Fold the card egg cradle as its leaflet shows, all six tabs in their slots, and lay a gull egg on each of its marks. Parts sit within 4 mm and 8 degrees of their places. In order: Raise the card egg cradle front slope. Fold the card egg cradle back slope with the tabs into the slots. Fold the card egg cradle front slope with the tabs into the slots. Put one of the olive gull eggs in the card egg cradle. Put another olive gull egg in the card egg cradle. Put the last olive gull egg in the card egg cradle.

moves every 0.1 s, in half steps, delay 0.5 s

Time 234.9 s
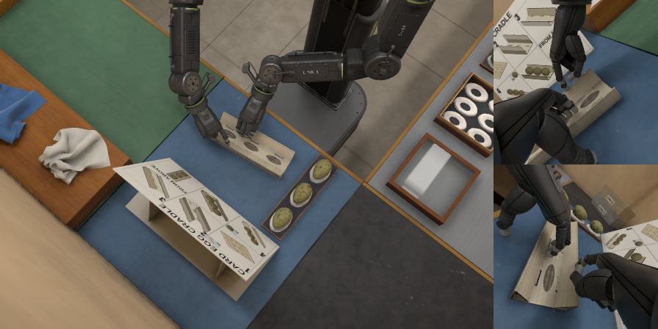C572 R479851389502600498559497419000t527566579i524592602m505534554r492532549l482531546e470766467 L503853398497600495552505585062t513498604i518424605m503423605r490423602l477422590e591792419

R504508504 L502490500t500505500i500495500m500495500r500495500l499496498
R506502502i499486503 L504482500t500507500i500493500m500493500r500493500l499495498
R508496502 L504474498
R508490500 L504470496t500503500
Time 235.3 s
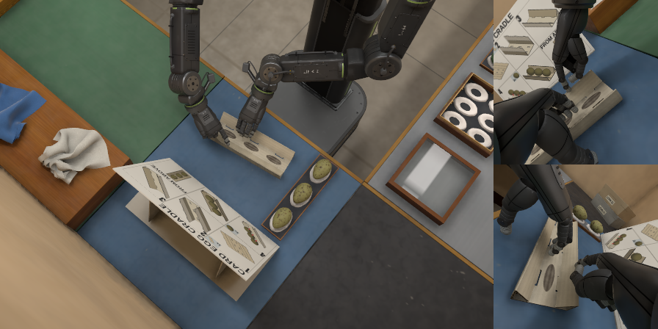C572 R479851389502600498559497419000t527566579i524592602m505534554r492532549l482531546e470766467 L503852398497600495552505585062t513498604i518424605m503423605r490423602l477422590e591792419

R506478502i500490502 L504468496l500498499
R502466504i500492502 L508468496500502500500
R483456511i500504499e463466512 L518466491500510500500
R465454520i500509498e459466522 L531466485502520498500
R453456528i500510498e459468530 L539466478502530498500
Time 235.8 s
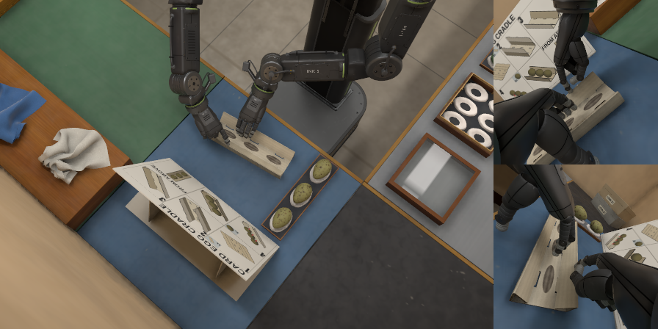C572 R479850389502600498559498419000t527566579i524590603m505534554r492532549l482531546e469765467 L503850398497600496552505585075t513504604i518417605m503417605r489417602l476418589e592792418

R444458533i500507498e460472534 L545466476504534498500
R436466537 L543464474504536498500
R430476543i500502499 L543464474504536496500
R428484545 L543470474502538498500
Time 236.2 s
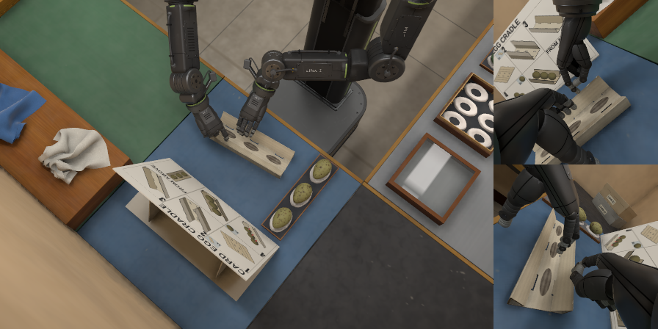C572 R479846389500600500559500419000t527566579i524581605m505534554r492532549l482531546e465762468 L504845397497600496553505585076t513505604i518417605m503416605r490416602l476416588e594792417

R428488543 L545478472502542498500
R428492543 L547488470500544500500e557452431
R430492543 L550494468500546500500
R428492543 L550498466500546500500
